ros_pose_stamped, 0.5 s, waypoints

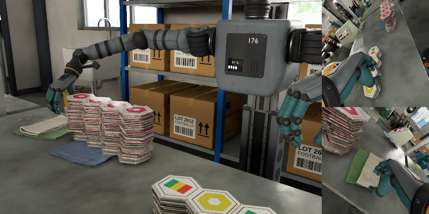R 353 -603 55, 7 1 -100, 99 15 7, 44, tips 15 17 124, 21 77 125, 4 76 125, -12 72 121, -28 76 109. L 430 265 183, 0 0 -100, -42 91 -1, 23, tips 15 -28 124, 21 -66 125, 4 -66 125, -13 -66 122, -28 -68 110. Camera 960 382 369, -74 -62 -27, -64 77 0
right_pose: {position: {x: 0.3530, y: -0.6030, z: 0.0552}, orientation: {x: 0.653, y: 0.757, z: 0.025, w: 0.022}}
right_gripper: {position: 0.0444}
right_thumb: {thumb_x: 0.0147, thumb_y: 0.0170, thumb_z: 0.1242}
right_index: {index_x: 0.0211, index_y: 0.0769, index_z: 0.1249}
right_middle: {middle_x: 0.0040, middle_y: 0.0758, middle_z: 0.1252}
right_ring: {ring_x: -0.0124, ring_y: 0.0719, ring_z: 0.1214}
right_little: {little_x: -0.0280, little_y: 0.0764, little_z: 0.1093}
left_pose: {position: {x: 0.4299, y: 0.2650, z: 0.1833}, orientation: {x: -0.214, y: 0.977, z: -0.002, w: 0.001}}
left_gripper: {position: 0.0235}
left_thumb: {thumb_x: 0.0151, thumb_y: -0.0275, thumb_z: 0.1243}
left_index: {index_x: 0.0210, index_y: -0.0661, index_z: 0.1250}
left_middle: {middle_x: 0.0040, middle_y: -0.0659, middle_z: 0.1252}
left_ring: {ring_x: -0.0128, ring_y: -0.0664, ring_z: 0.1218}
left_little: {little_x: -0.0279, little_y: -0.0677, little_z: 0.1097}

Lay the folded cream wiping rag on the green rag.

right_pose: {position: {x: 0.3109, y: -0.5972, z: 0.1075}, orientation: {x: 0.677, y: 0.735, z: 0.026, w: 0.023}}
right_gripper: {position: 0.0403}
right_thumb: {thumb_x: 0.0147, thumb_y: 0.0193, thumb_z: 0.1243}
right_index: {index_x: 0.0211, index_y: 0.0744, index_z: 0.1251}
right_middle: {middle_x: 0.0044, middle_y: 0.0748, middle_z: 0.1253}
right_ring: {ring_x: -0.0124, ring_y: 0.0746, ring_z: 0.1213}
right_little: {little_x: -0.0280, little_y: 0.0773, little_z: 0.1090}
left_pose: {position: {x: 0.4295, y: 0.2652, z: 0.1834}, orientation: {x: -0.214, y: 0.977, z: -0.002, w: 0.001}}
left_gripper: {position: 0.0233}
left_thumb: {thumb_x: 0.0151, thumb_y: -0.0276, thumb_z: 0.1243}
left_middle: {middle_x: 0.0036, middle_y: -0.0657, middle_z: 0.1248}
left_little: {little_x: -0.0283, little_y: -0.0673, little_z: 0.1096}
